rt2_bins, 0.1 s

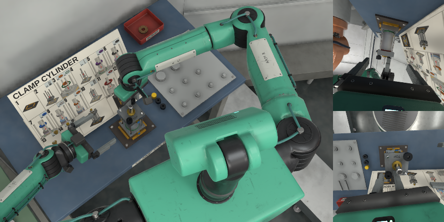R 511 -3 150, 0 0 -100, -35 94 0, 27. L 464 134 138, 26 -94 -21, 96 26 0, 110. Base. Camera -90 230 1436, 36 -22 -91, -46 -89 4

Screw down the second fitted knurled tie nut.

0 128 128 128 128 128 128 192 128 128 128 128 128 128 1 128 128 128
